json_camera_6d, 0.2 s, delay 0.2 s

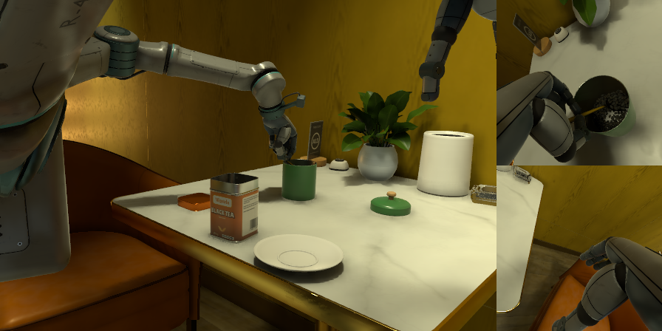R 233 -79 438, -1 98 21, 95 -5 30, 93, tips 15 -10 122, 21 103 119, 4 105 123, -13 105 119, -28 102 98. L 96 -6 1103, -2 100 6, -44 5 -89, 0, tips 18 -39 104, 19 -54 103, 7 -33 78, -8 -30 71, -17 -30 63. Camera 1058, 2 -98 -21
{"right": {"position": [0.233, -0.079, 0.438], "rotation": [-0.303, -0.204, 0.931, 0.953, -0.050, 0.299], "gripper": 0.093, "thumb": [0.015, -0.010, 0.122], "index": [0.021, 0.103, 0.119], "middle": [0.004, 0.105, 0.123], "ring": [-0.013, 0.105, 0.119], "little": [-0.028, 0.102, 0.098]}, "left": {"position": [0.096, -0.006, 1.103], "rotation": [0.896, 0.049, -0.442, -0.444, 0.047, -0.895], "gripper": 0.000, "thumb": [0.018, -0.039, 0.104], "index": [0.019, -0.054, 0.103], "middle": [0.007, -0.033, 0.078], "ring": [-0.008, -0.030, 0.071], "little": [-0.017, -0.030, 0.063]}}

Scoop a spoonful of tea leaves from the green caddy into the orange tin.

{"right": {"position": [0.233, -0.079, 0.438], "rotation": [-0.303, -0.203, 0.931, 0.953, -0.050, 0.299], "gripper": 0.093, "thumb": [0.015, -0.010, 0.122], "index": [0.021, 0.103, 0.119], "middle": [0.004, 0.105, 0.123], "ring": [-0.013, 0.105, 0.119], "little": [-0.028, 0.101, 0.098]}, "left": {"position": [0.085, -0.012, 1.099], "rotation": [0.919, -0.203, -0.337, -0.326, 0.086, -0.941], "gripper": 0.000, "thumb": [0.018, -0.041, 0.101], "index": [0.020, -0.051, 0.101], "middle": [0.007, -0.033, 0.077], "ring": [-0.008, -0.030, 0.069], "little": [-0.016, -0.031, 0.063]}}
